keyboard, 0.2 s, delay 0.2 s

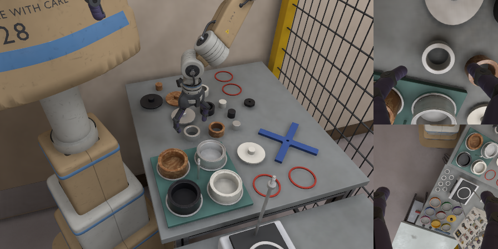R -179 155 342, 0 100 0, 78 0 63, 126, tips 0 -74 146, 0 74 147. L 10 675 714, -1 100 2, 84 0 54, 86, tips 0 53 146, 0 -49 147. Base. Camera 740, -1 69 72, 100 1 0

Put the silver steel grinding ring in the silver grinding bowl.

L> d1 f1 w1 x5 index 0 3 0
